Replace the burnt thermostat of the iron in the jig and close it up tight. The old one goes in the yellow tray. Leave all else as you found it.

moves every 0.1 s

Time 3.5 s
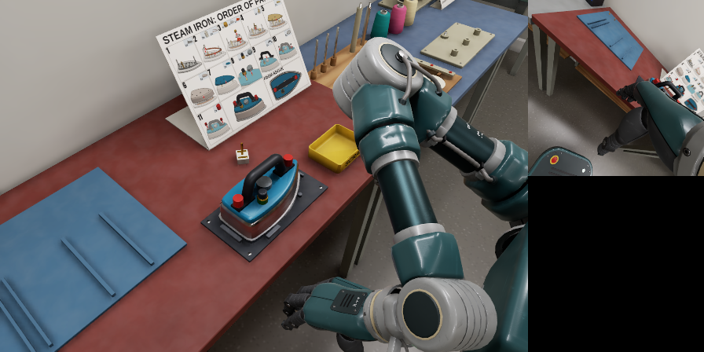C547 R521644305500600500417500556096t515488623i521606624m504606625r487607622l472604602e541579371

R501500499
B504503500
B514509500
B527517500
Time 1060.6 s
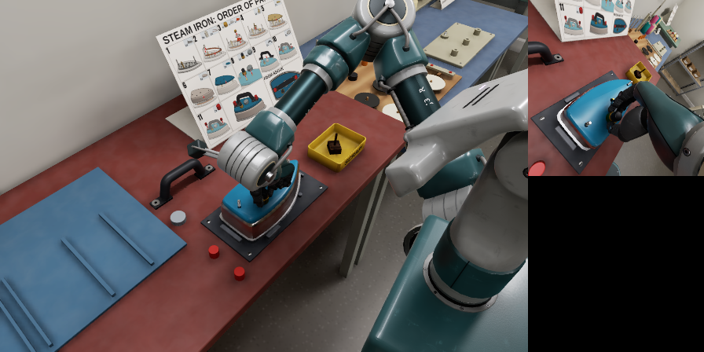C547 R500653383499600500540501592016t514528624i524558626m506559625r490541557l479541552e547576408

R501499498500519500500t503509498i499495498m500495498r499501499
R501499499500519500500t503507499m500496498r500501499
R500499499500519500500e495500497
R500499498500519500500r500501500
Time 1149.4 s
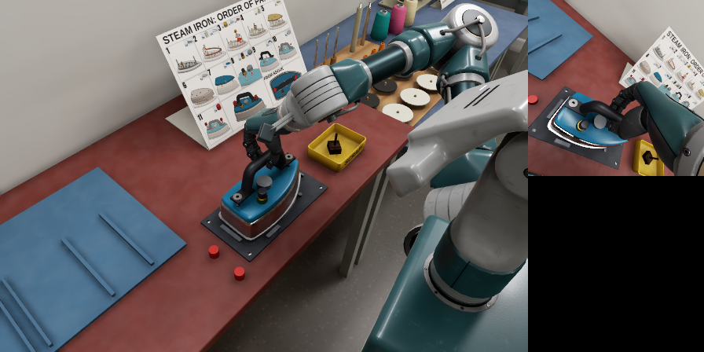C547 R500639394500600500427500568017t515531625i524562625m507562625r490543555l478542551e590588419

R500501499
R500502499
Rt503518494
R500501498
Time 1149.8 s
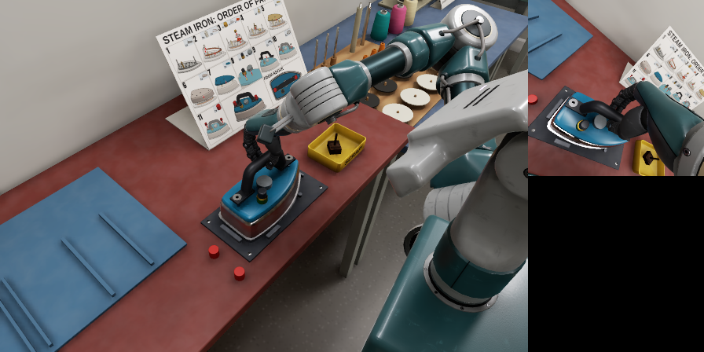C547 R500639394500600500427500568016t515531624i524562625m507562625r490543555l478542551e590589419

R500501498
R500501498
R500502499
R500502499
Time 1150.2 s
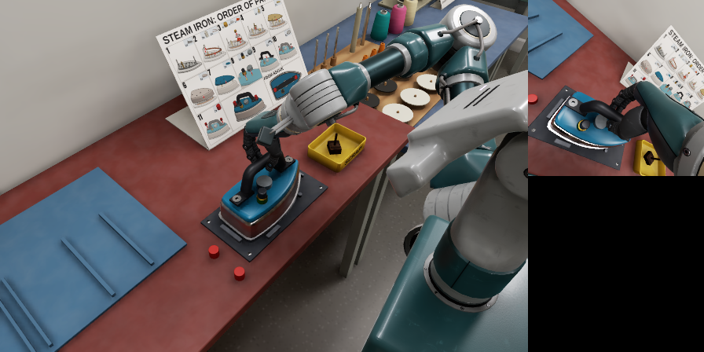C547 R500640394500600500427501568016t516531624i524562625m507562625r490543555l478542551e589589420

R500501499
R500501498
R500501498
R500501499
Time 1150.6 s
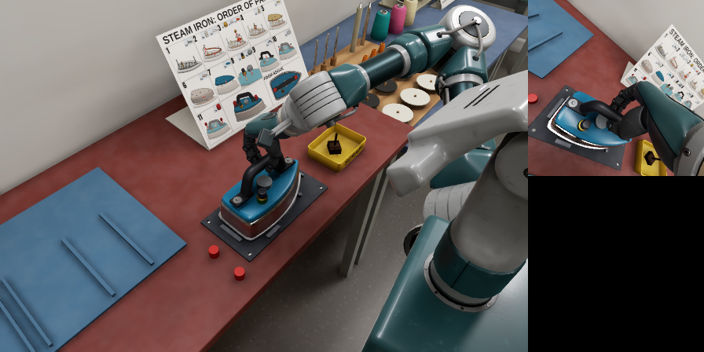C547 R500641394500600500427500568016t516531624i524562625m507562625r490543555l478542551e589589420

R500501499
hold
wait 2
R501500499
R501502499
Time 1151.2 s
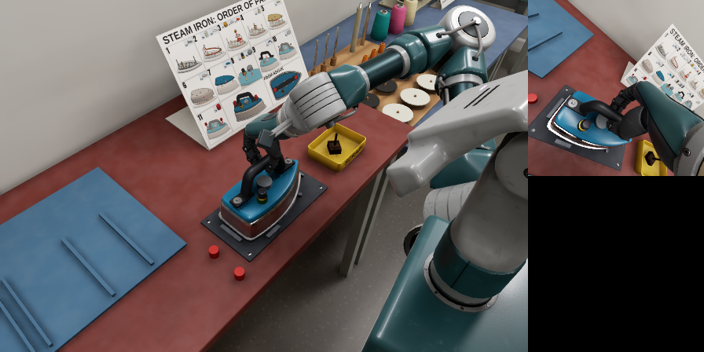C547 R500642394500600500427500568016t516531624i524562625m507562625r490543555l478542551e589590420

R501503498t501518495m499491497
R500502498
R500501499
R500501499
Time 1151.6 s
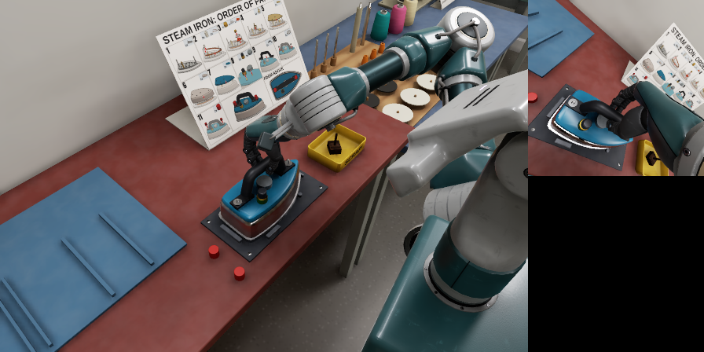C547 R500643394500600500427500568017t515531625i524562625m506562626r490543555l478542551e589590420

R500502498
hold
R500501498
R501502499
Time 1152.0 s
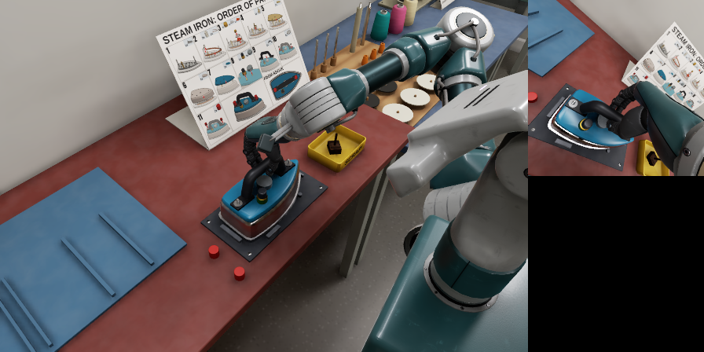C547 R500644394500600500427500568016t515531625i524562625m506562626r490543555l478542551e589590420

R501503499e503500500
R500499499
hold
hold
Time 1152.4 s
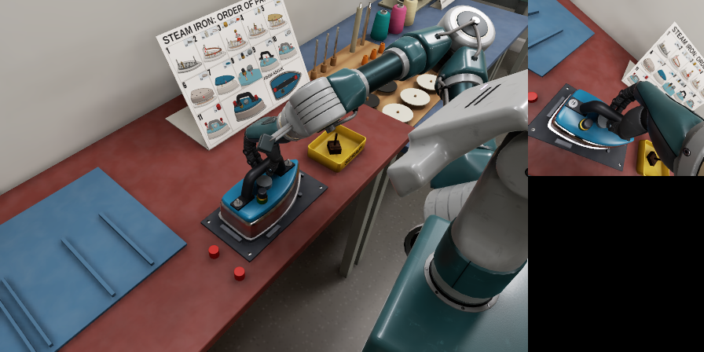C547 R500644394500600500427500568016t515530625i524562625m506562626r490543555l478542551e589589420

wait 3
Rt501516495i500493498m499493497
Rt500507498i500497499m500497499
Rt500499500i499500500m501500500
Rt500499500i499501500m500501500
Rt500499500i500502500m500502500
Rt500499500i500503500m500503500
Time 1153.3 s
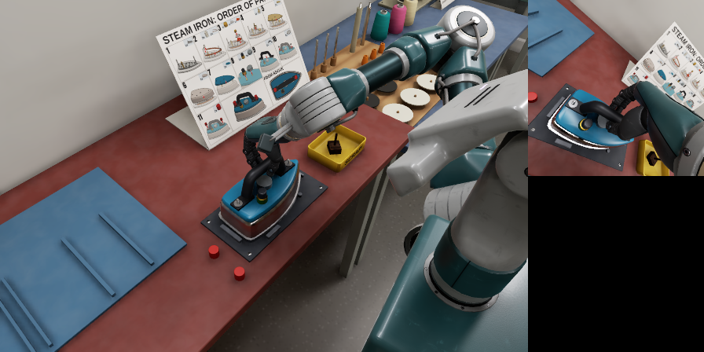C547 R500644394500600500427500568021t515528625i524563625m506563626r490543555l478542551e589589420

Rt500496500i500504500m500505500
Rt500492499i500508500m500508499r500499502l500499501
Rt500494499r500498506l501498505
Rm500504500r500498504l500498504
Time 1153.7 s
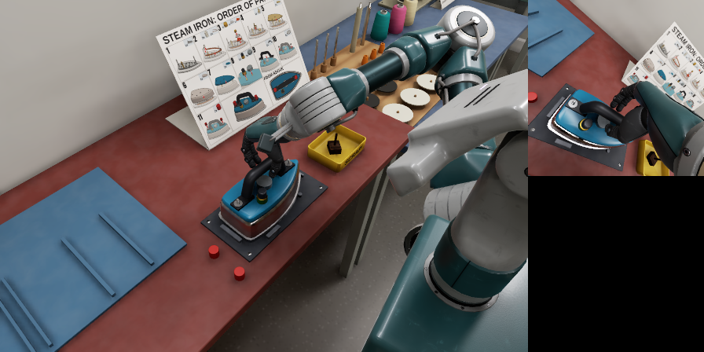C547 R500644394500600500427500568035t515521624i524571625m507571625r490542558l478541552e589589420

Rr500498506l500500504
R501496498r500499505l500499504
R501490498l501499504
R500481498t500501500r500500502
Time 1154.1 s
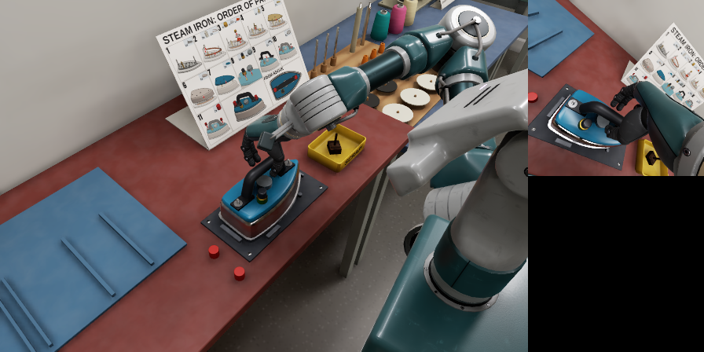C547 R500642394500600500427500569037t515521624i524572625m507573625r490540565l479539558e589589420

R500475497500500501500r500500501
R498477488
R495483476
R491493467500499500500
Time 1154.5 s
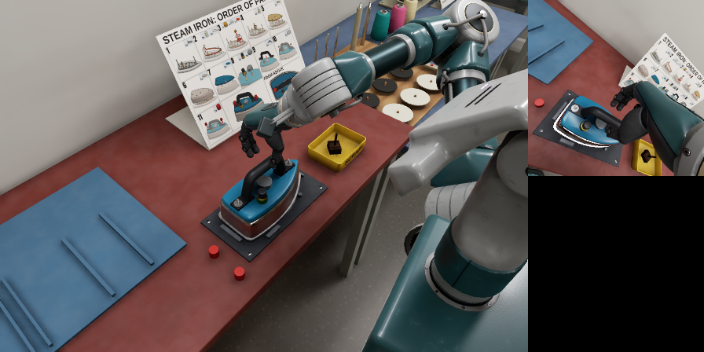C547 R499633389499600500427500569036t515522624i524572625m507573625r490540566l479539559e587584418

R489501463
R490505461500499500500
R491506461
R491506462500499500500e466480485
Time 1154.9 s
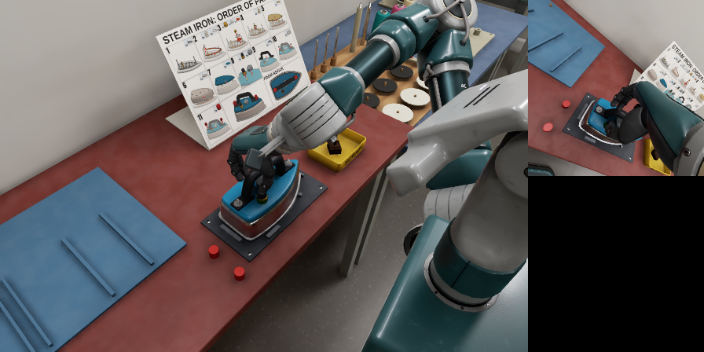C547 R494634373499600500426499568036t515522624i524572625m507573625r490540566l479539559e572575414

R490506462
R490511463
R490517466
R492525473500499500500
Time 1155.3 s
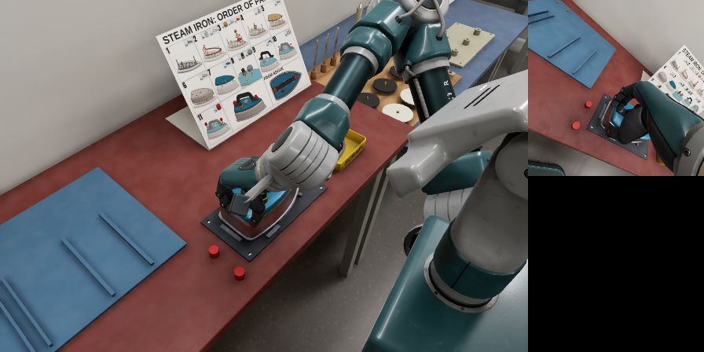C547 R490639357500600500426499567036t515522624i524572625m507573625r490540566l479539559e555568406

R495531479e467503488
R497536485
R498537490
R499535494
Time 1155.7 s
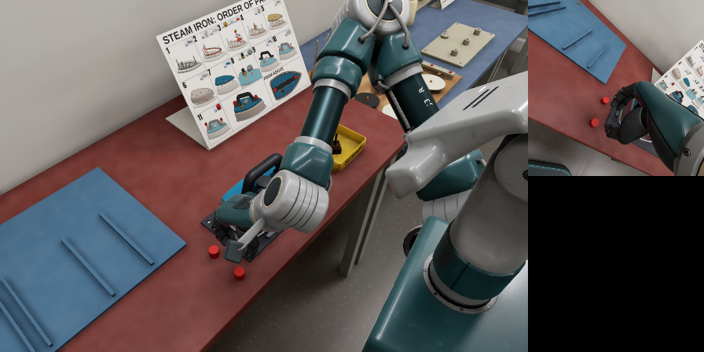C547 R488654351500600500425500566036t515522624i524572625m507573625r490540566l479539559e540571402

R500530495
R500522495e484510497
R500515496
R500508498
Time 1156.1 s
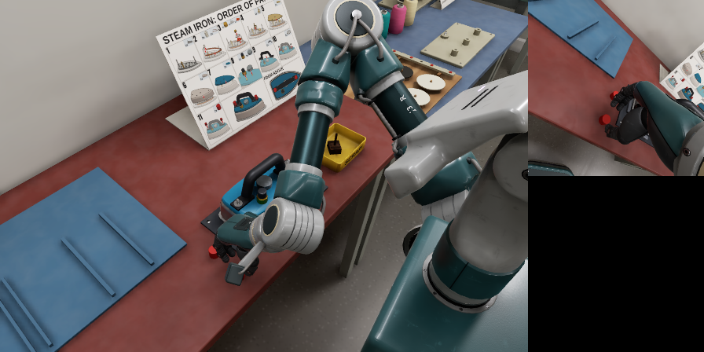C547 R488665349500600500425500566036t515522624i524572625m507573625r490540566l479539559e533576400

hold
hold
R500501499
R500504498
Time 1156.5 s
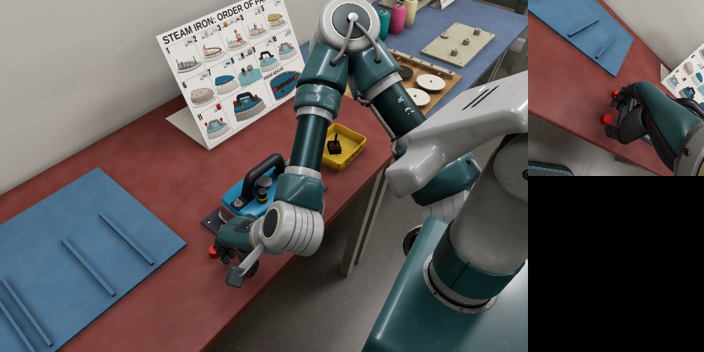C547 R488666350499600500425499566036t515522624i524572625m507573625r490540566l479539559e532577400

R501507498
R501509499
R501510499
R500509499499500499500
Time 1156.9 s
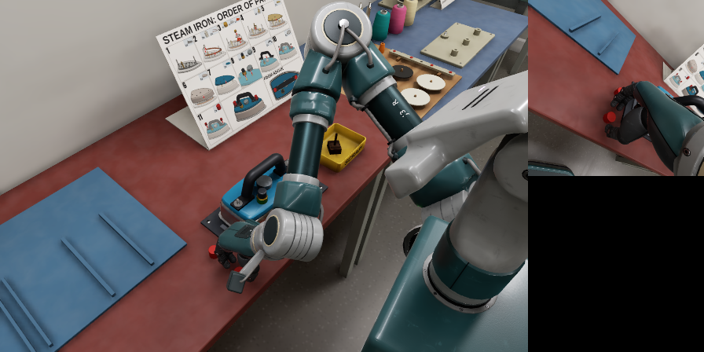C547 R488670349500600500425500566036t515522624i524572625m507573625r490540566l479539559e530579400

R500507499
R500505499500500500500
R500503498
hold
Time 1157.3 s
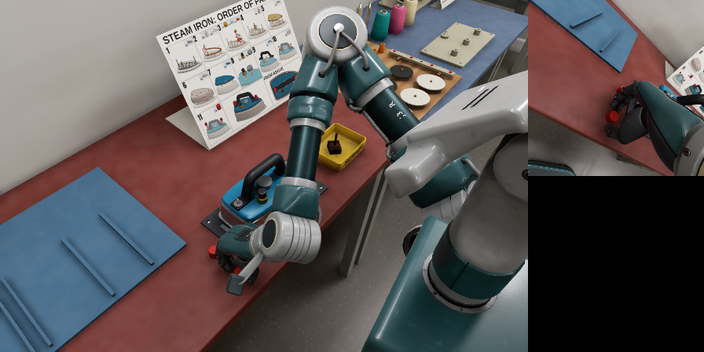C547 R488672349500600499425501566036t515522624i524572625m507573625r490540566l479539559e529581400

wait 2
Rt500504500i500495500m500495500
hold
Rt500504500i500495500m500495500
Rt500503500i500495500m500494500
